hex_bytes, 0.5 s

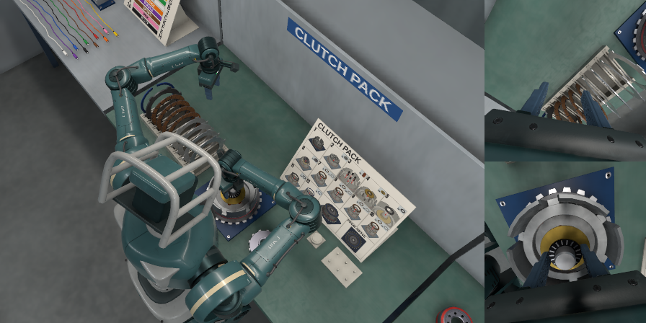R -45 1383 646, 1 100 -1, 78 0 63, 53. L -117 1245 986, 0 100 0, -36 0 -93, 58. Base. Camera 2328, -1 88 48, 100 1 0

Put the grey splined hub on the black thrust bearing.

8027FF804800800800612800800800800800800782800800800
